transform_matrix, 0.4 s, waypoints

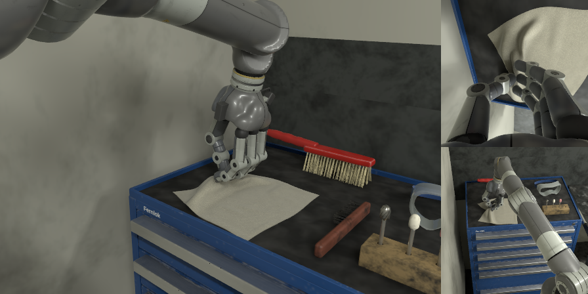R 316 -727 1019, 23 -1 -97, -97 4 -23, 0, tips 0 -8 173, 30 8 176, 0 13 178, -30 6 176. Camera -162 -140 1321, 61 -72 -32, -76 -65 1
matrix: -0.041 -0.972 0.233 0.316 -0.999 0.040 -0.011 -0.727 0.001 -0.233 -0.972 1.019; gripper: 0.000; thumb: 0.000 -0.008 0.173; index: 0.030 0.008 0.176; middle: 0.000 0.013 0.178; ring: -0.030 0.006 0.176

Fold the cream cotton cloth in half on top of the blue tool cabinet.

matrix: -0.042 -0.924 0.379 0.279 -0.999 0.037 -0.021 -0.726 0.006 -0.379 -0.925 1.019; thumb: 0.000 -0.005 0.172; middle: 0.000 0.009 0.176; ring: -0.030 0.006 0.177
